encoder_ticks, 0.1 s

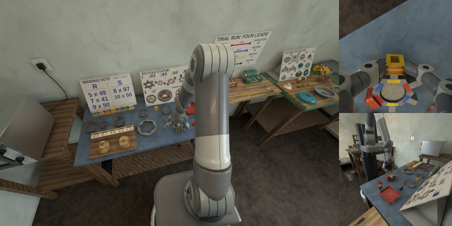R joints 9 36 5 120 -10 26 -72, 526 -29 64, 4 2 -100, 45 89 4, 23, tips 0 -25 175, 30 95 176, 0 22 177, -30 95 176. Torso joints 805. Base. Camera 16 141 870, 63 -13 -77, -20 -98 0
2146,2456,2101,3410,1937,2346,1231,23,0,-25,175,30,95,176,0,22,177,-30,95,176,805,0,0,2048

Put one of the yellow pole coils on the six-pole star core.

2148,2459,2101,3404,1936,2349,1228,9,0,-3,166,30,95,176,0,-12,162,-30,95,176,805,0,0,2048
